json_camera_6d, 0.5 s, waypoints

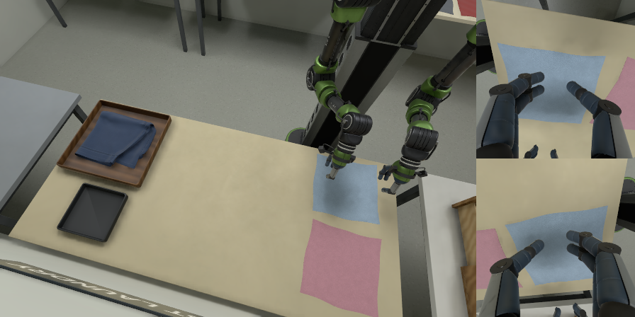R 372 46 1003, -3 47 88, 31 -84 46, 34, tips 0 -27 146, 12 25 147, -12 25 147. L 583 99 984, -4 46 89, -20 86 -46, 34, tips 0 26 145, 12 -26 147, -12 -25 147. Base. Camera 1016, 3 -47 -88
{"right": {"position": [0.372, 0.046, 1.003], "rotation": [-0.951, -0.286, 0.115, 0.306, -0.836, 0.456], "gripper": 0.034, "thumb": [0.000, -0.027, 0.146], "index": [0.012, 0.025, 0.147], "middle": [-0.012, 0.025, 0.147]}, "left": {"position": [0.583, 0.099, 0.984], "rotation": [0.979, 0.196, -0.061, -0.201, 0.864, -0.461], "gripper": 0.034, "thumb": [0.000, 0.026, 0.145], "index": [0.012, -0.026, 0.147], "middle": [-0.012, -0.025, 0.147]}, "base": [0.000, 0.000, 0.000]}

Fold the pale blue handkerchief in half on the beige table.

{"right": {"position": [0.367, 0.082, 1.065], "rotation": [-0.957, -0.271, 0.107, 0.289, -0.841, 0.458], "gripper": 0.034, "thumb": [0.000, -0.027, 0.146], "index": [0.012, 0.025, 0.147], "middle": [-0.012, 0.025, 0.147]}, "left": {"position": [0.586, 0.132, 1.048], "rotation": [0.982, 0.181, -0.053, -0.184, 0.868, -0.461], "gripper": 0.034, "thumb": [0.000, 0.027, 0.145], "index": [0.012, -0.025, 0.147], "middle": [-0.012, -0.025, 0.147]}, "base": [0.000, 0.000, 0.000]}
